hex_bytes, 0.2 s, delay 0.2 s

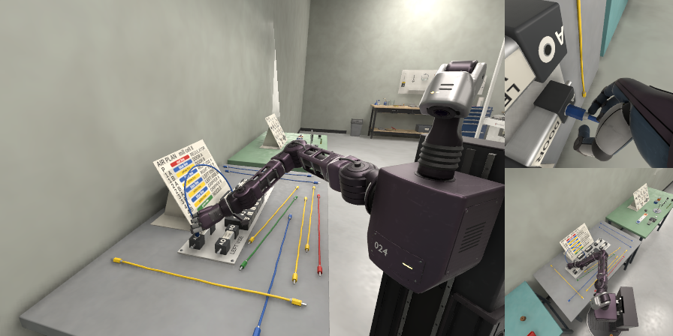R -184 468 757, -72 56 42, -50 0 -87, 9, tips 15 24 91, 15 55 91, 6 36 61, -8 33 54, -18 33 47. Base. Camera 541, 1 31 95, 100 -2 0

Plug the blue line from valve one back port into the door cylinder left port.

7F280472578083179CDF78008008008008008008008008008008008007FC801811800800800
